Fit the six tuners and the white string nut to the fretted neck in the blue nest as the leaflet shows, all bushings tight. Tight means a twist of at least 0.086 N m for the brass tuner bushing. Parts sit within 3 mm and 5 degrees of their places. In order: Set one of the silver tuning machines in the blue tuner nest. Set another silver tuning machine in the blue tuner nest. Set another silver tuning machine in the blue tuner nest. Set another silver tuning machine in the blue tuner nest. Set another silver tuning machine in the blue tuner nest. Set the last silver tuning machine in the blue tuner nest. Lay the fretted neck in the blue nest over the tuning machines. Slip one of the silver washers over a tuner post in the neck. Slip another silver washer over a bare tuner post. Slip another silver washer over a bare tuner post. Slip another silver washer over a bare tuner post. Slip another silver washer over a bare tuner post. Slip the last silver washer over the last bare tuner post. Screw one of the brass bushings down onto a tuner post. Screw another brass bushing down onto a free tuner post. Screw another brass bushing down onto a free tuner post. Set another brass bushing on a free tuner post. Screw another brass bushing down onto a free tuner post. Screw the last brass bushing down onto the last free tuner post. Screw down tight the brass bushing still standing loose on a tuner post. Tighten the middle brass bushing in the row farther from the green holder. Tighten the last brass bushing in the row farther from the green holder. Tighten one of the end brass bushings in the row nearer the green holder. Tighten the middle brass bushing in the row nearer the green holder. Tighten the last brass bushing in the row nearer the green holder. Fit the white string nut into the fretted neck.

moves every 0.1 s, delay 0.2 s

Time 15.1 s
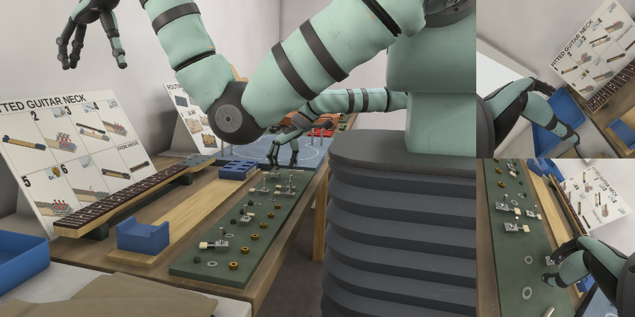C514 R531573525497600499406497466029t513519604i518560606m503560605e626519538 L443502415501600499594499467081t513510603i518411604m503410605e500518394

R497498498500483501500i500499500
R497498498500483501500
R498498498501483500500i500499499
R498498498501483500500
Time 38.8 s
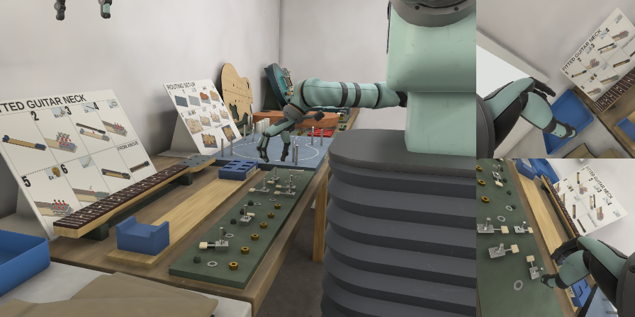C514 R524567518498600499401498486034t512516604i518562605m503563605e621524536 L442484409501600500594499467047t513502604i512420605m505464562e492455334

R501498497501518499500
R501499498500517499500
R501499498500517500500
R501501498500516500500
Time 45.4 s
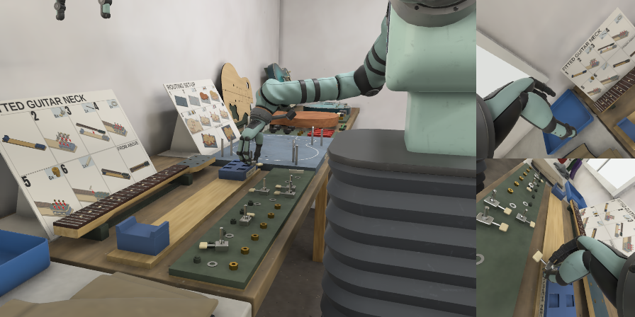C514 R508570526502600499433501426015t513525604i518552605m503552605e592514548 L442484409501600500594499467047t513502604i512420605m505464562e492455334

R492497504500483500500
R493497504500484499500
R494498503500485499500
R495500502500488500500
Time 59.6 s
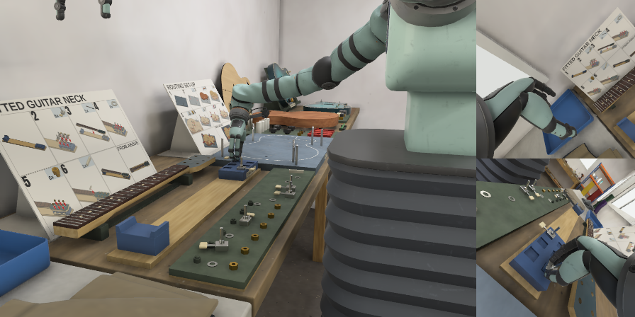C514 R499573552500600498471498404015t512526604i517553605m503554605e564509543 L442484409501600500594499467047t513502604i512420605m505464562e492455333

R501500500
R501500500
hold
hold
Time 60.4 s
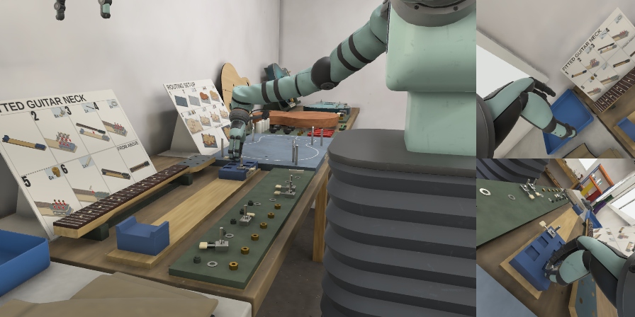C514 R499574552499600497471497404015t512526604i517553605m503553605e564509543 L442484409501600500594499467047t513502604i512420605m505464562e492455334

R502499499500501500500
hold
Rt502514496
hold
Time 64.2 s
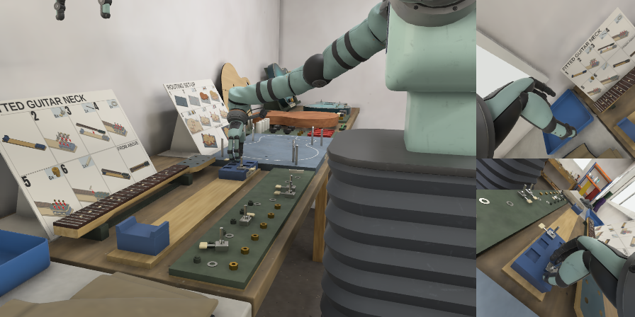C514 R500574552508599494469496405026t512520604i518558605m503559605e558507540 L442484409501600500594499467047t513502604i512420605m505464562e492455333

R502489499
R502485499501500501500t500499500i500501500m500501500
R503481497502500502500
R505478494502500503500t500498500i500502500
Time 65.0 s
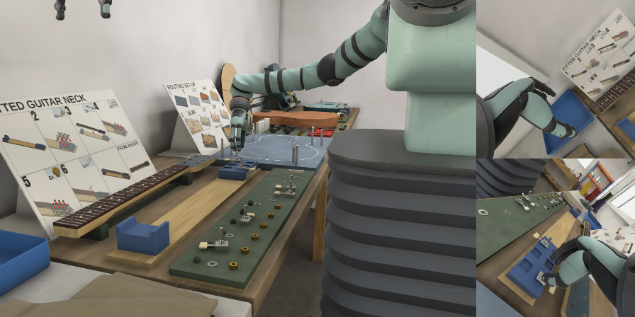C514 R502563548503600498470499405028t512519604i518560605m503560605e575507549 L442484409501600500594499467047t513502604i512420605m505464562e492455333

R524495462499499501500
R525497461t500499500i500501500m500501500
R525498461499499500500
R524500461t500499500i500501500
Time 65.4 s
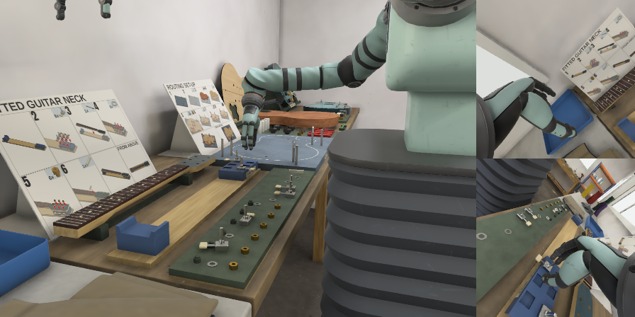C514 R512561533501600499471499404030t512518604i518561605m503561605e589508551 L442484409501600500594499467047t513502604i512420605m505464562e492455334

R524502462499499500500
R524503462
R524504463500499500500
R524505464m501501500
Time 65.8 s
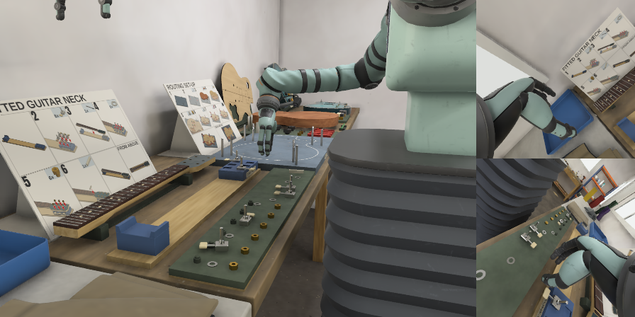C514 R523561516501600499472499404032t512517604i518562605m503561605e599510551 L442484409501600500594499467047t513502604i512420605m505464562e492455334

R521506467
R517509473499499501500
R511513482
R507515490500500500500
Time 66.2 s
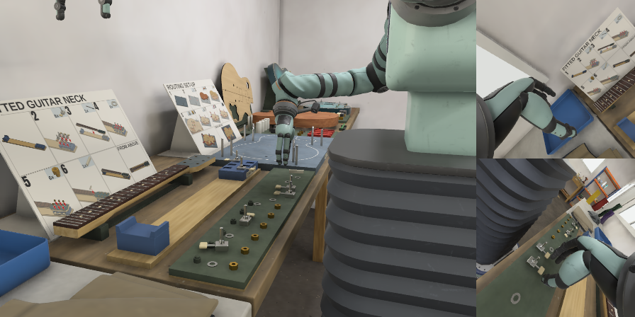C514 R532565501500600500472500404032t512517604i518562605m504562605e605513548 L442484409501600500594499467047t513502604i512420605m505464562e492455334

R503515496
R501513499
R501509500
R501505499
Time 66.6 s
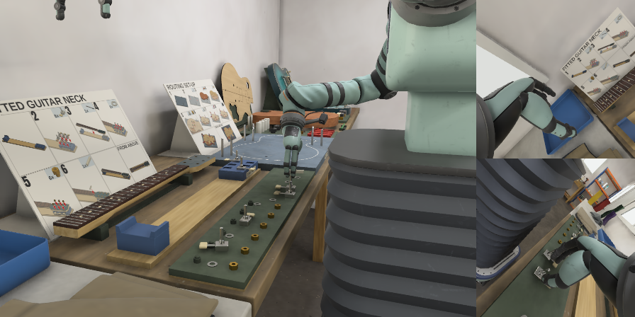C514 R534572497500600499473499404032t512517604i518562605m504562605e606517545 L442484409501600500594499467047t513502604i512420605m505464562e492455334

R501502499
hold
hold
hold
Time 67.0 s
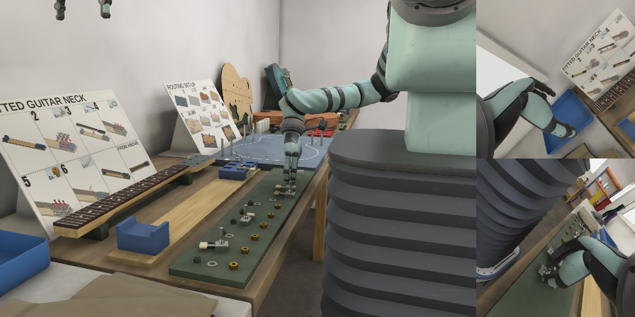C514 R535574497500600499473499404032t512517604i518562605m504562605e606518544 L442484409501600500594499467047t513502604i512420605m505464562e492455334

hold
R500499500
R500499501
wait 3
R501499499
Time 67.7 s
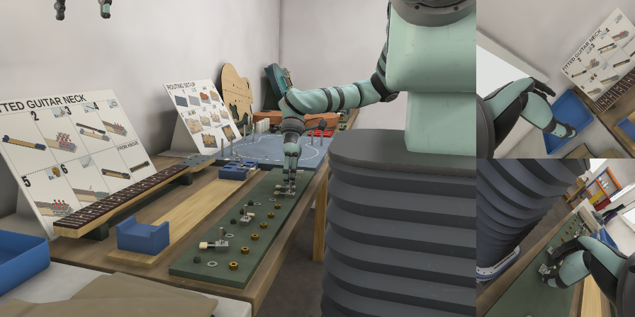C514 R534574497500600499473500404032t512517604i518562605m504562605e606518545 L442484409501600500594499467047t513502604i512420605m505464562e492455334

R501500499i500499500
R500502499m500499500e500505496
R500505499t501501500
R501506498t501504500i500497500
R501507499t500501500i500499500m500499500
R500506499t500503500i500497500
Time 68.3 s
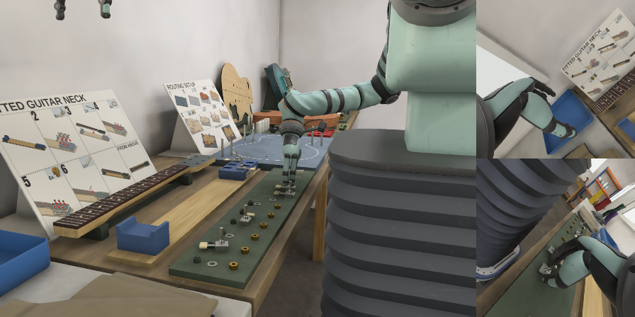C514 R534576497500600499473499404031t512518604i518561605m504562605e606520543 L442484409501600500594499467047t513502604i512420605m505464562e492455334

R500504499t500499500i500501500
R501503499500499500500
hold
hold
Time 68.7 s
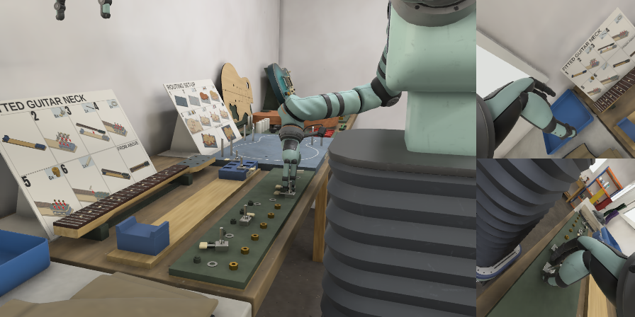C514 R534579497500600499473499404028t513519604i518559605m504561605e606521542 L442484409501600500594499467047t513502604i512420605m505464562e492455334

R501499500t500502500i500497500m500498500
Rt500504500i500495500m500496500
Ri500494500m500496500
Rt500504500i500494500m500496500
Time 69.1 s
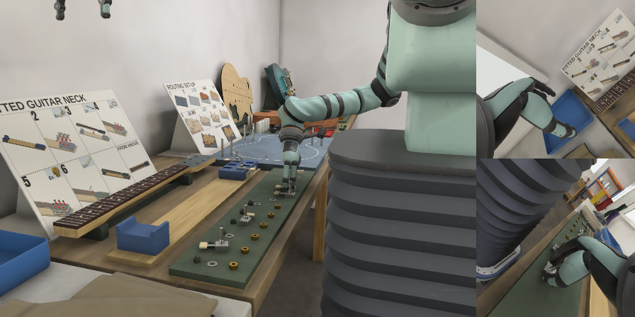C514 R534580497500600499474499404026t513520604i518558605m504559605e606521542 L442484409501600500594499467047t513502604i512420605m505464562e492455334

Rt500503500i500494500m500496500
Rt500503500i500494500m499496500
Rt500499500i500499499m499495500
Ri500500499m500495500
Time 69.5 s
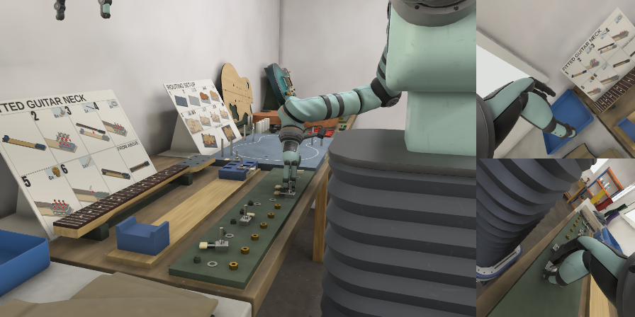C514 R534580497500600499474499404018t513523604i518553606m504554605e606521542 L442484409501600500594499467047t513502604i512420605m505464562e492455334

Rm500495500
Rt500504500i500497500m501500500
Rt501511498i499493499m500499499
Rt501517496i499490497m500497498
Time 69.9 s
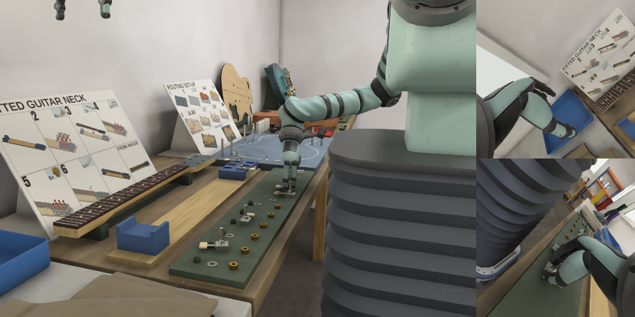C514 R534579497500600499474499404018t513521605i518552605m503551606e606521542 L442484409501600500594499467047t513502604i512420605m505464562e492455334

R500497499t501517495i499489496m500495498
R500493499t501517495i499488496m500494498
R501487500t502517495
R501482500
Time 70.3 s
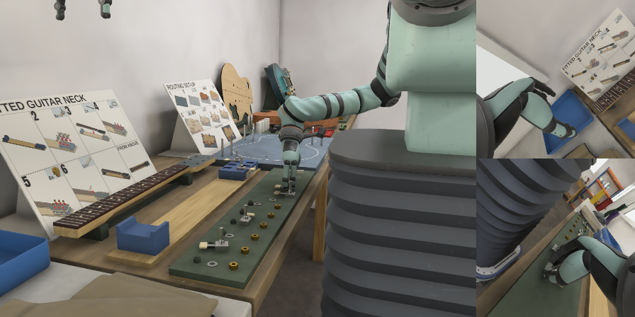C514 R534578496500600499474499404015t512523604i517551605m503551605e605521542 L442484409501600500594499467047t513502604i512420605m505464562e492455334

R500479501
R498477503
R494479508
R490482513
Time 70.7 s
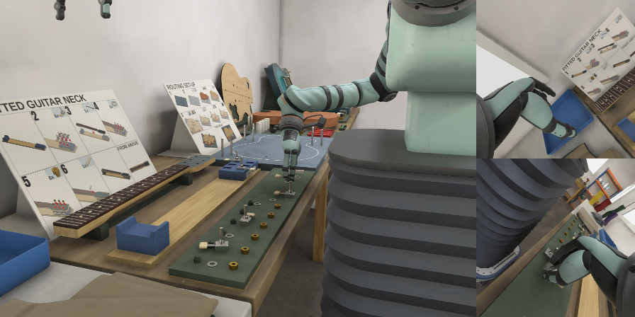C514 R533570497500600500474500404015t512523605i517551606m503551605e605516546 L442484409501600500594499467047t513502604i512420605m505464562e492455334

R485486519500501500500
R480489524
R479491526e484497503
R479492527
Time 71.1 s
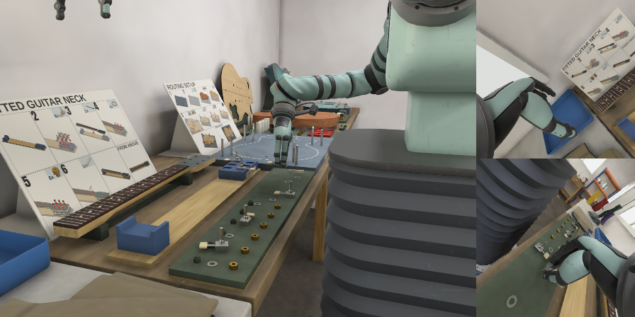C514 R526564506500600499473499404015t512523605i517551606m503551605e600512549 L442484409501600500594499467047t513502604i512420605m505464562e492455334

R478493527
R477493527
R478495527
R478496527501501500500
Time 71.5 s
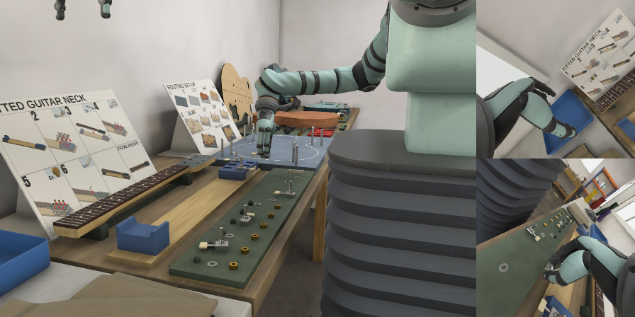C514 R516561518500600499473499404015t512523605i517551606m503551605e592510550 L442484409501600500594499467047t513502604i512420605m505464562e492455334

R477498528
R477499528
R477500526
R478501525
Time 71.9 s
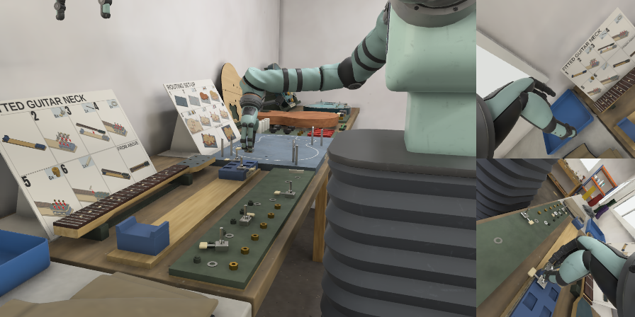C514 R505561531501600499472499404015t512523605i517551606m503551605e581509550 L442484409501600500594499467047t513502604i512420605m505464562e492455334

R482503523501501501500
R486507518
R492512511
R496515506
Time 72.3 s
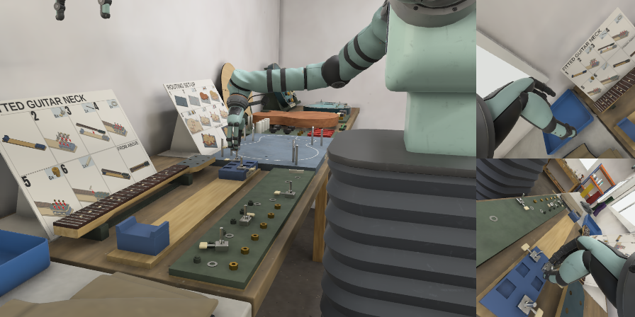C514 R497563541500600499471499404015t512523605i517551606m503551605e570508547 L441484409501600500594499467047t513502604i512420605m505464562e492455334

R499516502
R500514500
R501510500
R501506499
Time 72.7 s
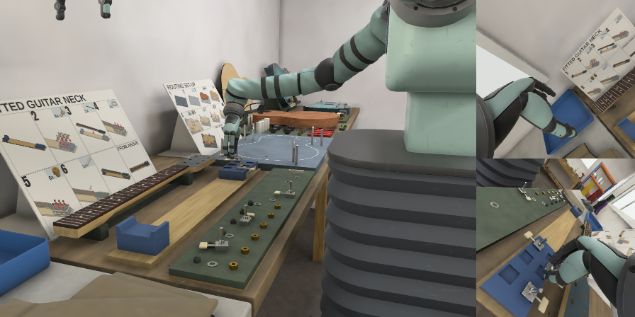C514 R495571543500600499471499404015t512523605i517551606m503551605e566510543 L442484409501600500594499467047t513502604i512420605m505464562e492455333

R501503499
R501501499t501517495i500488496
hold
R501499500
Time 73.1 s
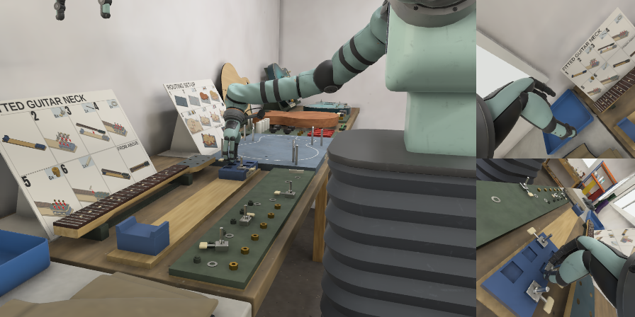C514 R495573542500600500471500404015t512523605i517551606m503551605e566511543 L442484409501600500594499467047t513502604i512420605m505464562e492455333

hold
hold
hold
R501499499500501500500
R502499499499501500500
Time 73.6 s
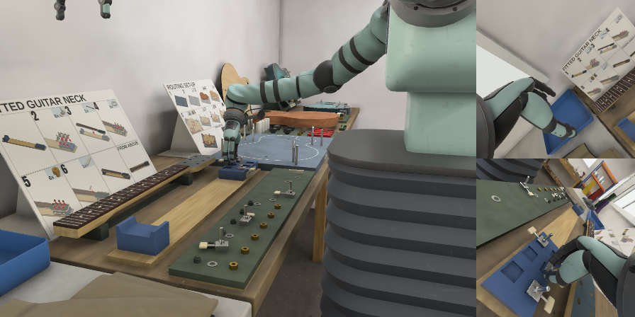C514 R495573543500600500471500404015t512523605i517550606m503551605e566511542 L442484409501600500594499467047t513502604i512420605m505464562e492455334

R502499499499501500500
R502499499499501500500
hold
hold
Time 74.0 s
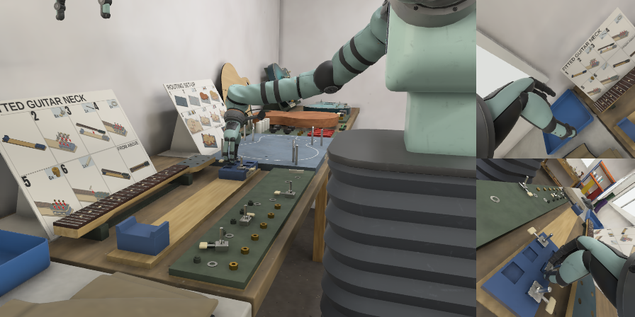C514 R495574542500600498470499405015t512523605i517550606m503551605e566511542 L442484409501600500594499467047t513502604i512420605m505464562e492455334

hold
hold
R502498499
hold
R501498499
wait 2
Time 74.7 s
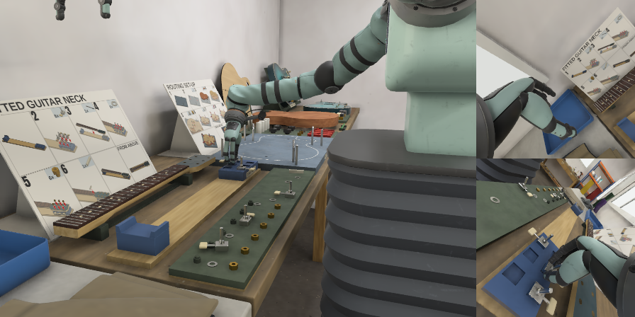C514 R496573542500600498470498405015t512523605i517550606m503551605e566511543 L442484409501600500594499467047t513502604i512420605m505464562e492455334

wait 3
R501499499
R501500499
R501500500500501500500
R501500500
hold
R501499499
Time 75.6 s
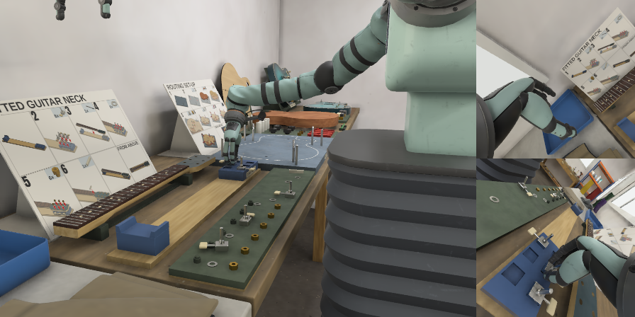C514 R496574542500600498469498405015t512523605i517550606m503551605e566512542 L442484409501600500594499467047t513502604i512420605m505464562e492455334

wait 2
Rt501513497i500491497m500496499
Rt500504499i500497499m500499499
Rt500499500i500501500m500501500
Rt500499500
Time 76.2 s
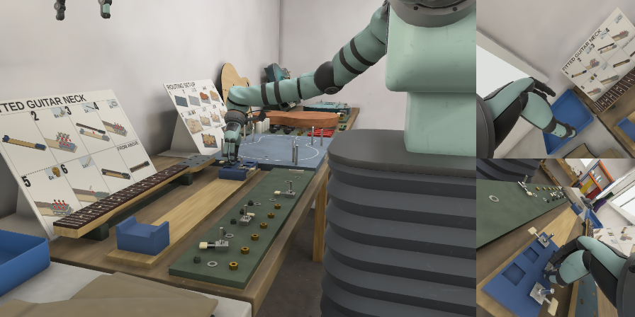C514 R496574542500600498469498405016t512523605i518550606m503551606e566512542 L442484409501600500594499467047t513502604i512420605m505464562e492455333

Rt500499500i500502500m500502500
Rt500498500i500502500m500503500
Rt500495500i500507500m500507500
Rt501496500
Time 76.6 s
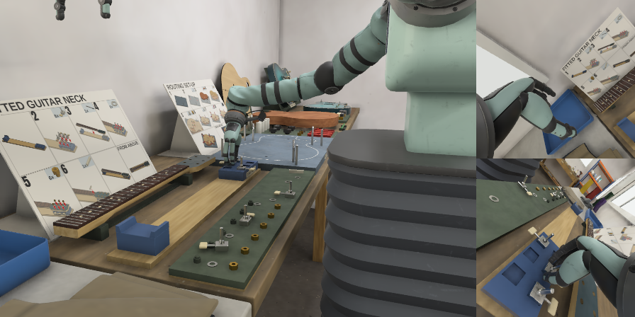C514 R496574542500600498469498405019t512521605i517553606m503553606e566512542 L442484409501600500594499467047t513502604i512420605m505464562e492455333

Rt501500500m500504500
hold
hold
hold
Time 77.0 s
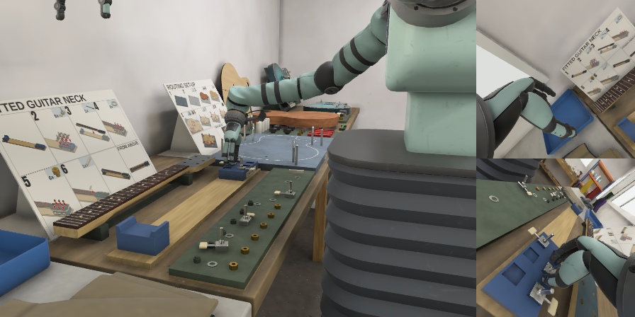C514 R496574542500600498469498405028t512519605i517559606m503559606e566512542 L442484409501600500594499467047t513502604i512420605m505464562e492455334

R501497500t500501500
R501495500
R501490499
R502486498
R502482497
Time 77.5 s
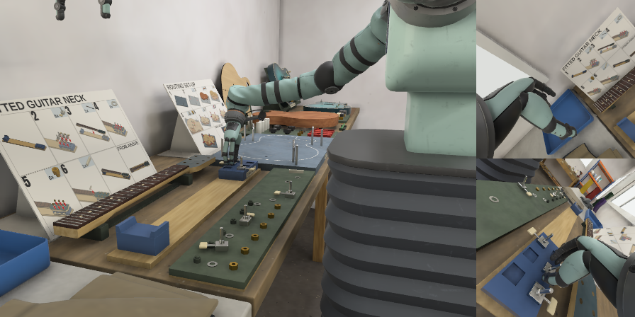C514 R496573542500600498469498405027t512520605i517559606m503559606e567511543 L442484409501600500594499467047t513502604i512420605m505464562e492455334

R501479495500499500500t500499500m500501500
R500481488
R500485479500498500500i500501500
R500489470
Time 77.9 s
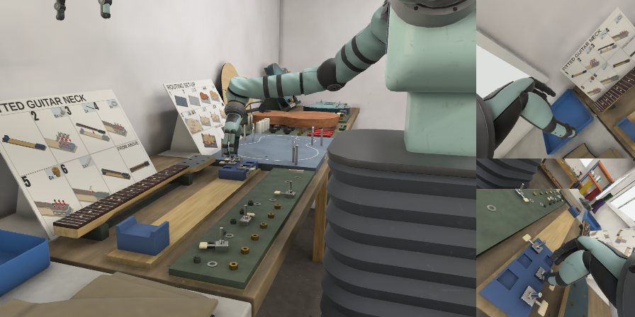C514 R496565540500600499470499405027t512520605i517559606m503559606e570509546 L442484409501600500594499467047t513502604i512420605m505464562e492455333

R500493462500497501500t500499500
R500496459500496500500
R500497458499497500500m501501500
R500496457499497500500
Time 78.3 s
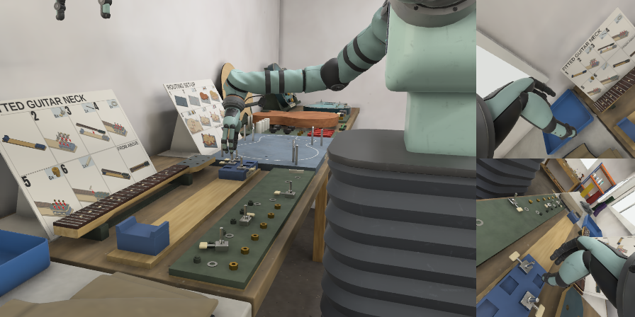C514 R495562526500600500473500404029t512519605i517560606m503560606e571511545 L442484409501600500594499467047t513502604i512420605m505464562e492455334

R500497456500497500500i500501500
R500497456500497500500
R500497456499497500500t500499500
R500498456499496500500
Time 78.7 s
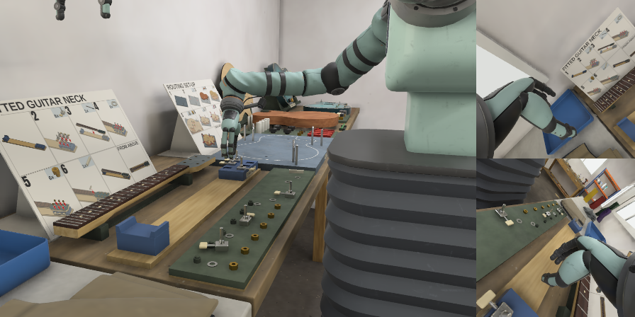C514 R495561507500600500478500403030t512518605i517560606m504561606e569514542 L442484409501600500594499467047t513502604i512420605m505464562e492455334

R500498457500496500500m500501500
R500498457500497500500
R500498457499497501500
R500498457499497501500
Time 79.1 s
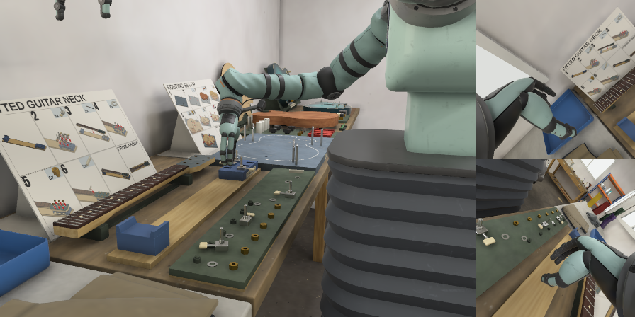C514 R495561487500600500483500401031t512518605i517561606m504561606e563516537 L442484409501600500594499467047t513502604i512420605m505464562e492455334

R499498458500497500500
R499500458500497500500
R500501457500497500500e484509475
R501501457500497500500
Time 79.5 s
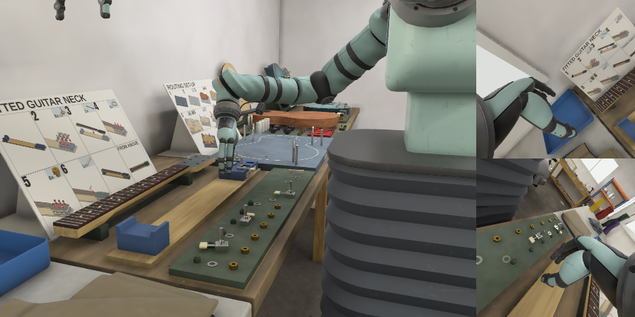C514 R494561468500600500488500401031t512518605i517561606m504562606e555519528 L442484409501600500594499467047t513502604i512420605m505464562e492455334

R500501457499497501500
R500501457499496501500
R500501458500496500500t500499500i500501500
R500501458500497500500
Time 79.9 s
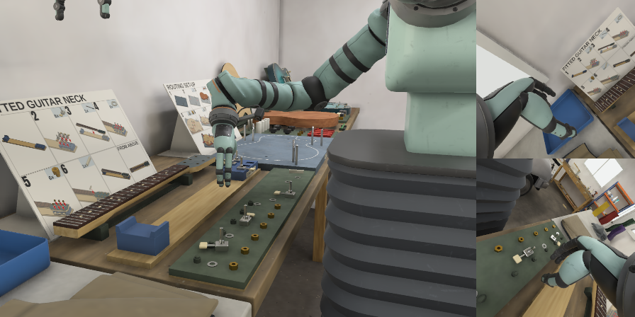C514 R494562448500600500493500400031t512518605i517561606m504562606e548522516 L441484409501600500594499467047t513502604i512420605m505464562e492455334

R500501458499497501500
R500501459499497501500
R501501460500497501500
R502503466
